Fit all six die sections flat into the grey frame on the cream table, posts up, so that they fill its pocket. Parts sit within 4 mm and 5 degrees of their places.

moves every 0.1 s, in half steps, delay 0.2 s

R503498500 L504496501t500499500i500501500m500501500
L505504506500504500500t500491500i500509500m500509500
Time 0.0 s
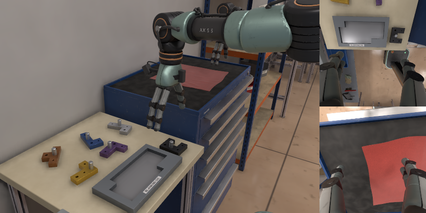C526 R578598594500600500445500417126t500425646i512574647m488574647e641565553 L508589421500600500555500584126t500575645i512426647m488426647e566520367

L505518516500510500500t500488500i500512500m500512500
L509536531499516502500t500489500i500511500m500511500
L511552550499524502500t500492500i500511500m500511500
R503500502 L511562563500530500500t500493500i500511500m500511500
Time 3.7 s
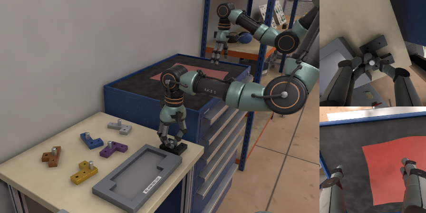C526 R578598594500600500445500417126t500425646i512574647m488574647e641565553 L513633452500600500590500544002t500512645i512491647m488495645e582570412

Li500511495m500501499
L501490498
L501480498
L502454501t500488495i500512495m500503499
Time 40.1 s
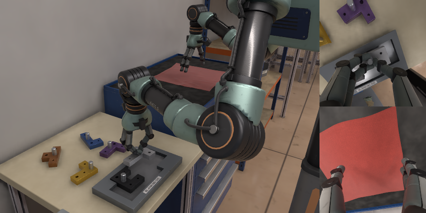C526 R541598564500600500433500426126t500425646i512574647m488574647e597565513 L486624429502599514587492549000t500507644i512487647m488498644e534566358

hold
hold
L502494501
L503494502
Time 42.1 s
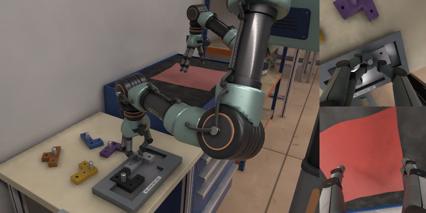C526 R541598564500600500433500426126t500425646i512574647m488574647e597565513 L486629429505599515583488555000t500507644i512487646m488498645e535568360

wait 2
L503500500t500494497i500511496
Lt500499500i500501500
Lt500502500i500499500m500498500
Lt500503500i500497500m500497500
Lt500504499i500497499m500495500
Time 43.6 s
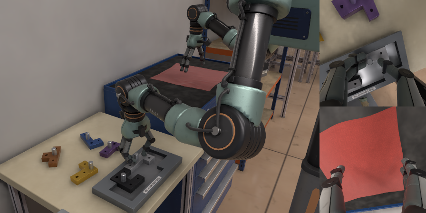C526 R541598564500600500433500426126t500425646i512574647m488574647e597565513 L486630429504599515583488555026t500520645i512477647m488477646e536568360

L481470516496508502500m500504500
L458488536495516504500m500504500
L433496555491526506500
L419498567487532508500
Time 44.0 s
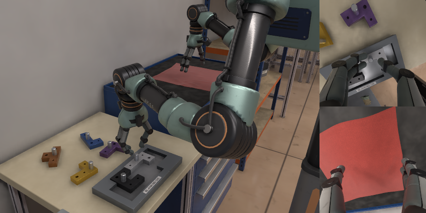C526 R541598564500600500433500426126t500425646i512574647m488574647e597565513 L483622431504599513585490551024t500520645i512480647m488479647e532568361

L418498569485532507500
L430500558488528506500
L453504540491520506500
L476506519495512504500
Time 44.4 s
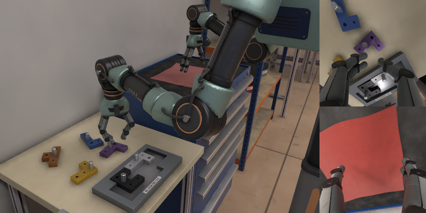C526 R541598564500600500433500426126t500425646i512574647m488574647e597565513 L466623445502600504595497532023t500520645i512480647m488480647e524573387

L492502504
L498498499
hold
hold
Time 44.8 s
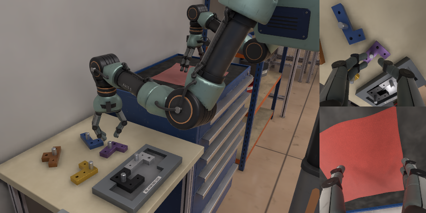C526 R541598564500600500433500426126t500425646i512574647m488574647e597565513 L461624449500600500597500524023t500520645i512480647m488480647e521573397

hold
hold
L504520498t500495500i500505500m500505500
L504540498
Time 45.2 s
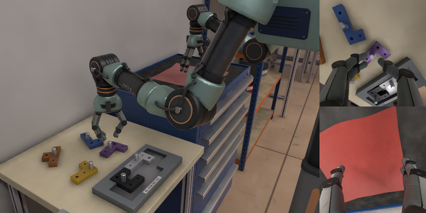C526 R541598564500600500433500426126t500425646i512574647m488574647e597565513 L461624450500600500597500524023t500520645i512480647m488480647e521572397

L504542498i500505500m500505500
L500528500t500495500i500505500m500505500
L501516498i500505500m500505500
Lt500495500i500505500m500505500
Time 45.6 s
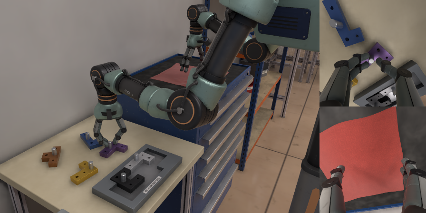C526 R541598564500600500433500426126t500425646i512574647m488574647e597565513 L461631449500600500597500524013t500516645i512485647m488485647e522573398

Lt500495500i500505500m500505500
Lt500501500i500505500m500505500
Lt500497499i500503499m500503499
Lt500490495i500507496m500506496
Lt500484492i500511494m500510494
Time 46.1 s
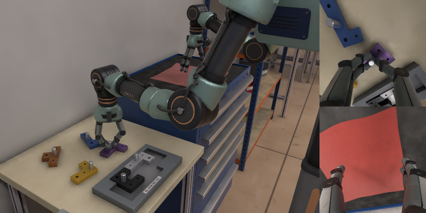C526 R541598564500600500433500426126t500425646i512574647m488574647e597565513 L461632449500600500597500524005t500513646i512490647m488491647e522573398

Lt500483491i500512494m500510495
Lt500484492
L502494501t500485493
L502486501m500510496
L500474500
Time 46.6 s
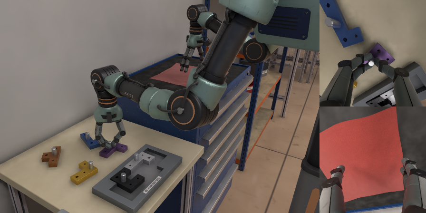C526 R541598564500600500433500426126t500425646i512574647m488574647e597565513 L461633449500600500597500524001t500510644i512491646m488493645e522573398

L501458498
L503446500
L503446500
L503460500
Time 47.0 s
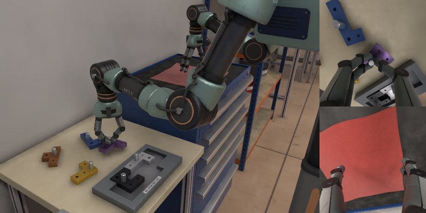C526 R541598564500600500433500426126t500425646i512574647m488574647e597565513 L461627449500600500597500524000t500510645i512491646m488494645e522573397

L503478500
hold
hold
L501494498
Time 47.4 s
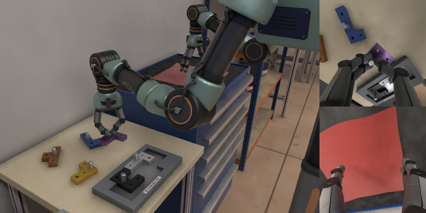C526 R541598564500600500433500426126t500425646i512574647m488574647e597565513 L461621449500600500597500524000t500510645i512491646m488495645e521572397

hold
hold
L515482496500516500500
L530470492500534500500
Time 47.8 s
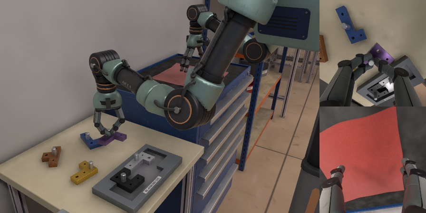C526 R541598564500600500433500426126t500425646i512574647m488574647e597565513 L461621449500600500597500524000t500510645i512491646m488495645e520572397

L553474485499562502500
L573488479500584503500
L583496474502598501500
L589496473500604500500
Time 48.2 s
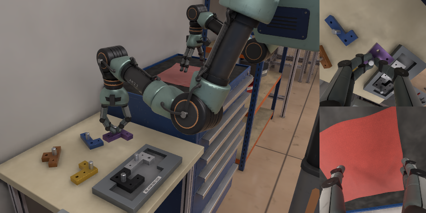C526 R541598564500600500433500426126t500425646i512574647m488574647e597565513 L468617447499600500600501491000t500510645i512491646m488495645e524574394

L588496475499604502500
L585498475498604503500
L578498478499596502500
L570498479499586502500
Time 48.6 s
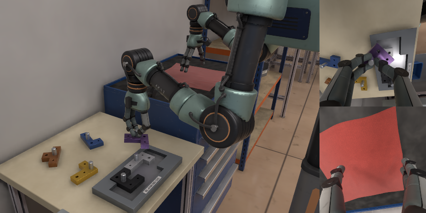C526 R541598564500600500433500426126t500425646i512574647m488574647e597565513 L486617441498600502566503425000t500510645i512491646m488495645e540577386

L548504485499556502500
L526514492497530500500
L510524497498512499500
L503528500
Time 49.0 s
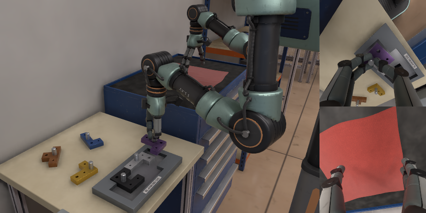C526 R541598564500600500433500426126t500425646i512574647m488574647e597565513 L499618438497600502520503402000t500510645i512491646m488495645e555576382

L500518500
L501504498
hold
hold
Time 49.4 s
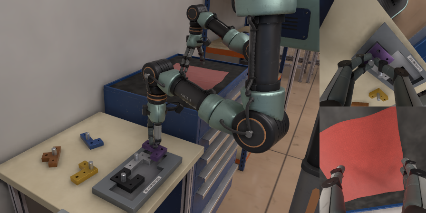C526 R541598564500600500433500426126t500425646i512574647m488574647e597565513 L499624438498600502517502401000t500510645i512491646m488495645e558576382

hold
hold
L501502498
L501508498500502500500
L503512500
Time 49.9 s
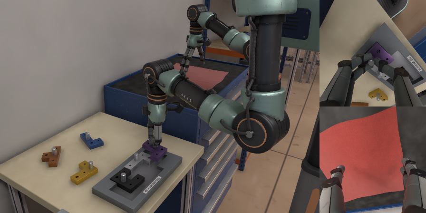C526 R541598564500600500433500426126t500425646i512574647m488574647e597565513 L499623438498600502517502401000t500510645i512491646m488495645e557576382

L503514500
L503508500
L504502498
L503502500496498495500
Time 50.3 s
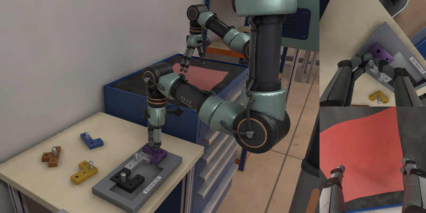C526 R541598564500600500433500426126t500425646i512574647m488574647e597565513 L499627438498600502516502401000t500510645i512491646m488495645e558576382

L499504502494498491500
L499504502494500491500
L500504500495500494500
L500504500498500496500
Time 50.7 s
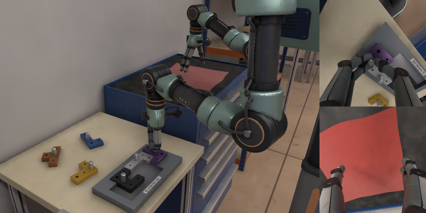C526 R541598564500600500433500426126t500425646i512574647m488574647e597565513 L499628438501600500517499401000t500510645i512491646m488495645e556576383

L501504498
hold
L503498500
hold
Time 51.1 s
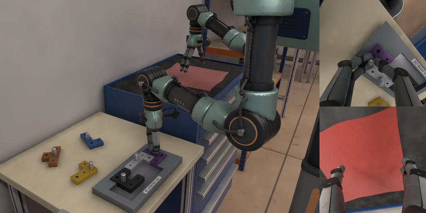C526 R541598564500600500433500426126t500425646i512574647m488574647e597565513 L499630438505600498517497401000t500510645i512491646m488495645e554577385

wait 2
L501498498t500488494i500510496m500506497
Lt500497497i500502498m500498499
Lt500507500i500493500m500489501
Lt500511501i500491500m500486502
Lt500512502i500490501m500485503
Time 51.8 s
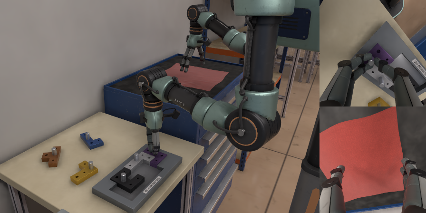C526 R541598564500600500433500426126t500425646i512574647m488574647e597565513 L499630438505600498517497401001t500510645i512490646m488494645e554577385

Lt500507501
Lt500502500i500498500m500497500
hold
L503488500m500501500
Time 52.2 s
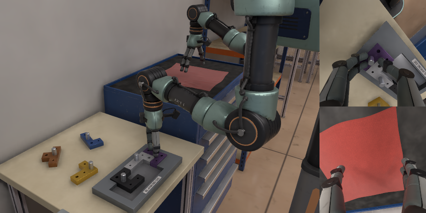C526 R541598564500600500433500426126t500425646i512574647m488574647e597565513 L499630438505600498517497401024t500521646i512480647m488480647e554577385

L503468500m500501500
L499462494499492502500
L495474486499478502500
L487486473500456503500
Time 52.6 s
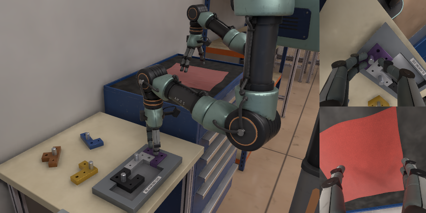C526 R541598564500600500433500426126t500425646i512574647m488574647e597565513 L499627438504600498517497401024t500521645i512480646m488480647e554577385

L481486459499430504500
L475482449501414506500
L475480447501408506500
L479482457502422504500
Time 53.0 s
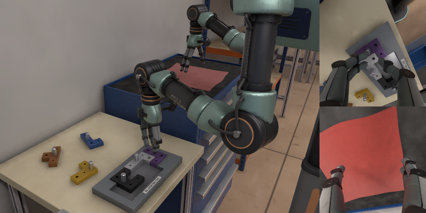C526 R541598564500600500433500426126t500425646i512574647m488574647e597565513 L496623433503600498546497411024t500521645i512480646m488480647e549575377

L485488469502444501500
L493492482502468501500
hold
hold
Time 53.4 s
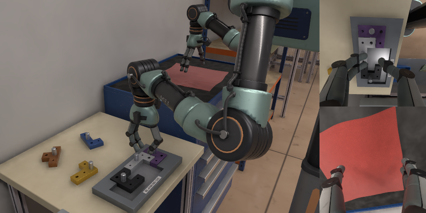C526 R541598564500600500433500426126t500425646i512574647m488574647e597565513 L491620424501600500586499449024t500521645i512480646m488480647e539569361

hold
hold
B499504500
B497517501
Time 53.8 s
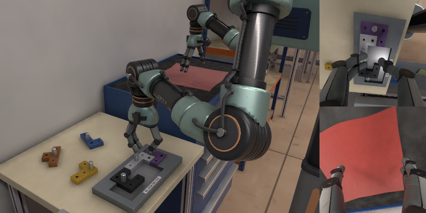C526 R541598564500600500433500426126t500425646i512574647m488574647e597565513 L491619423500600500589500455024t500521645i512480646m488480647e538568359

B495532501
B493542502
B493544502
B494535502
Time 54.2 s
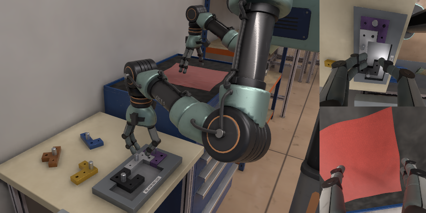C526 R538598560500600499433499426126t500425646i512574647m488574647e593565508 L488619419500600500589500455024t500521645i512480646m488480647e535568354

B497519501
hold
hold
hold
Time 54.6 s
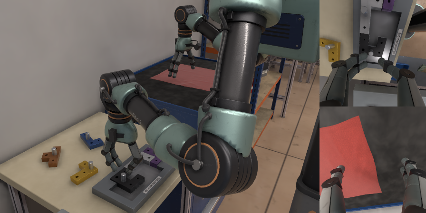C526 R527597542501600501433501425126t500425646i512574647m488574647e585565495 L477620402501600501589500455024t500521645i512480646m488480647e527568341

hold
hold
hold
hold
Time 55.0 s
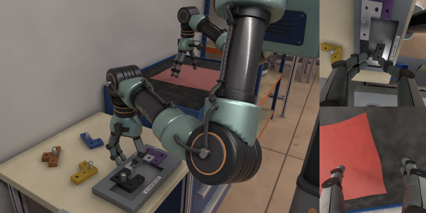C526 R530598548500600499433500425126t500425646i512574647m488574647e585565496 L480619406500600500589500455024t500521645i512480646m488480647e527568342

hold
hold
L503498502500486500500
L501500498500470500500
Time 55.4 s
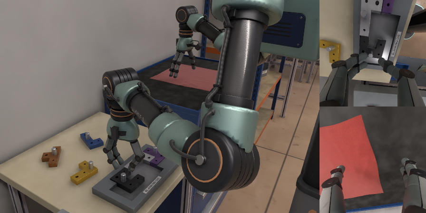C526 R528598545500600500433500425126t500425646i512574647m488574647e585565495 L479620404500600500589500455024t500521645i512480646m488480647e527568341

L498502499500444500500
L497504500500422500500
L499504502500412500500
L500504503499416502500
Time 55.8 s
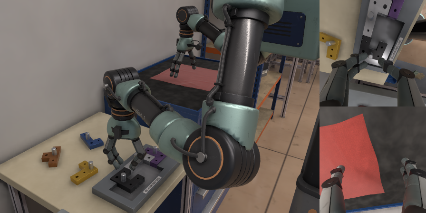C526 R529598546500600500433500425126t500425646i512574647m488574647e585565496 L479620405500600500597500476024t500521645i512480646m488480647e527568342

L500502503499434502500
L502500501500456500500
L501500498502478501500
hold
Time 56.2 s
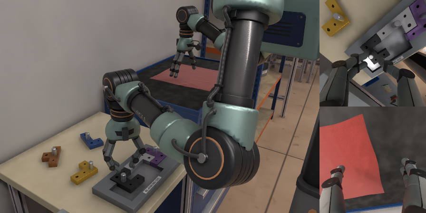C526 R529598546500600500433500425126t500425646i512574647m488574647e585565496 L478621405500600499594500534024t500521645i512480646m488480647e528569343

hold
hold
L501520498t500496500i500504500m500504500
L500540497t500495500m500505500
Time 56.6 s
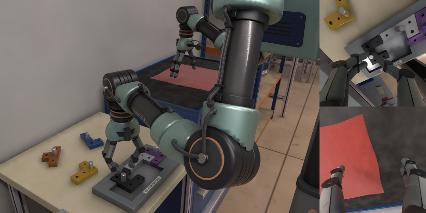C526 R529598545500600500433500425126t500425646i512574647m488574647e585565496 L478621405500600500590500543024t500521645i512480646m488480647e528569343

L501540498i500504500m500505500
L503528500500500500500t500495500i500505500m500505500
L503514500t500495500m500505500
L503504500i500505500m500505500
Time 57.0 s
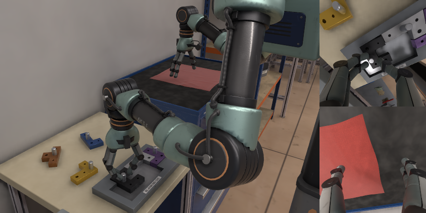C526 R529598546500600500433500425126t500425646i512574647m488574647e585565496 L478628405500600500590500543016t500517645i512484646m488484647e530570345

Lt500495500i500505500m500501500
Lt500495500i500505500
Lt500501500i500505500
Lt500497499i500502499m500505499
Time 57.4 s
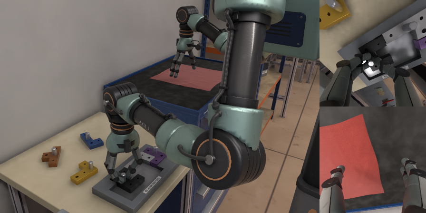C526 R529598546500600500433500425126t500425646i512574647m488574647e585565496 L478630405500600500590500543006t500512645i512489647m488488647e531570345

Lt500491496i500506497m500510497
L501498498t500488494i500507496m500511495
Lm500510496
Lt500489495i500507497m500510496
Li500507497
hold
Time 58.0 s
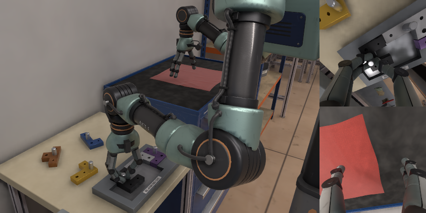C526 R529598546500600500433500425126t500425646i512574647m488574647e585565496 L478630405500600500590500543001t500510645i512492646m488490646e531570345

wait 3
L498496499
hold
Lt500488494i500507497
Lt500486494i500508497m500511496
Lt500485493i500509496m500512495
Lt500484492i500510496
L500496500500496500500
L500496500500494500500
L502496501500492500500
L502496501500492500500
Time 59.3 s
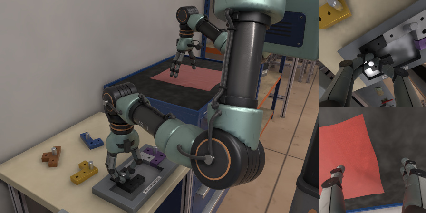C526 R529598546500600500433500425126t500425646i512574647m488574647e585565496 L478630405500600500590500544000t500510645i512494645m488491646e531570345

hold
hold
hold
hold
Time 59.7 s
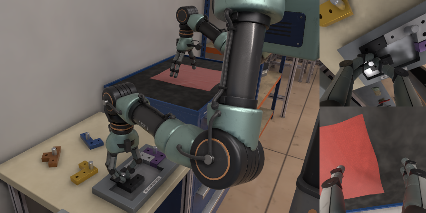C526 R529598546500600500433500425126t500425646i512574647m488574647e585565496 L478630405501600500588500548000t500510645i512494645m488491646e531571346

hold
L502496501502496501500
L503496502502494501500
L502496501500494500500
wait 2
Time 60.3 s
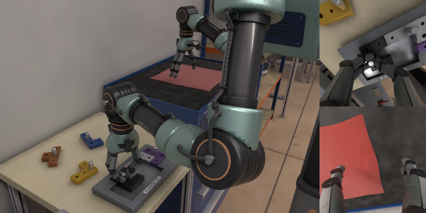C526 R529598546500600500433500425126t500425646i512574647m488574647e585565496 L478630405500600500587500550000t500510645i512494645m488491646e531571346

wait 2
Lt500487493i500507496m500510495
Lt500496497i500499499m500502498
Lt500507500i500490501m500493500
Lt500511500i500487501m500491500
Lt500511501i500486502m500490501
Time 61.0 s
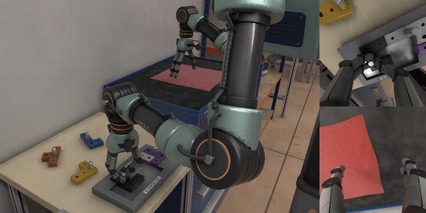C526 R529598546500600500433500425126t500425646i512574647m488574647e585565496 L478630405500600500586500551002t500511645i512493645m488490646e531571346

Lt500506501i500492501m500493500
Li500497500m500498500
hold
L504484498i500501500
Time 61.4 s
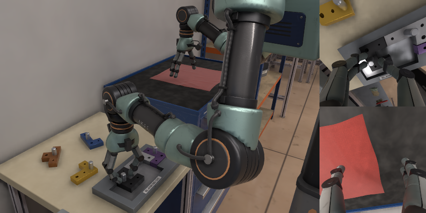C526 R529598546500600500433500425126t500425646i512574647m488574647e585565496 L478630406500600500586500551024t500521645i512480647m488480647e531571346

L503458500
L499452502499510502500
L492470504499528502500
L484488508500552500500
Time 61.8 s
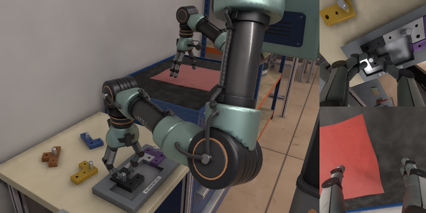C526 R529598546500600500433500425126t500425646i512574647m488574647e585565496 L478624406500600500586500551024t500521646i512480647m488480646e529570345

L472496514501578498500
L464498518498598499500
L461498519500606500500
L464498518500608500500
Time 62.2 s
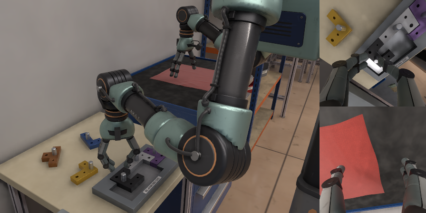C526 R529598546500600500433500425126t500425646i512574647m488574647e585565496 L473622408500600500600500507023t500521646i512481647m488480646e525570347

L463498517500610500500
L464498518500610500500
L464498518500608500500
L464498518499606502500
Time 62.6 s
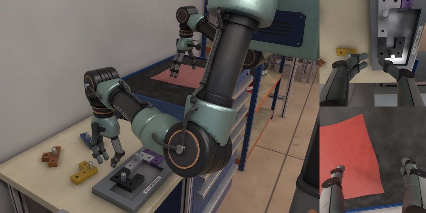C526 R529598546500600500433500425126t500425646i512574647m488574647e585565496 L465622412501600500575499434023t500521646i512481647m488480646e520572354

L463498520500608500500
L463498520500608500500
L464496518500604500500
L469500515500588500500
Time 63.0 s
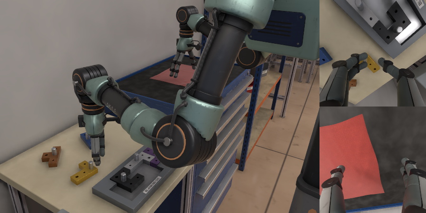C526 R529598546500600500433500425126t500425646i512574647m488574647e585565496 L457622417501600500506500400023t500521646i512481647m488480646e514572361

L479506509502564501500
L489508505502538501500
L499502502499516502500
hold
